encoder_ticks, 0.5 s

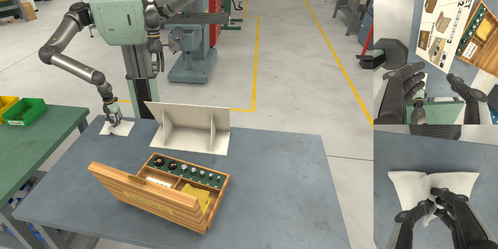R joints 72 19 -107 94 -66 -19 74, 437 -54 39, 0 3 -100, 1 100 3, 0, tips 0 -12 144, 23 -1 145, 0 6 147, -23 -4 145. L joints 133 52 -118 129 -75 10 -16, 475 248 387, 24 0 -97, 97 0 24, 44, tips 0 31 145, 23 -30 146, 0 -30 146, -23 -30 147. Torso joints 906. Base. Camera 1614 489 919, -79 -8 -61, -5 100 -7
2867,2264,826,3120,1295,1835,2894,0,0,-12,144,23,-1,145,0,6,147,-23,-4,145,3557,2639,704,3515,1191,2164,1867,44,0,31,145,23,-30,146,0,-30,146,-23,-30,147,906,0,0,2048

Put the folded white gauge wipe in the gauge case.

2923,2280,855,3195,1234,1869,2958,0,0,-4,141,23,-1,145,0,-1,145,-23,-4,145,3556,2640,704,3515,1191,2163,1867,44,0,31,145,23,-30,146,0,-30,146,-23,-30,147,907,0,0,2048
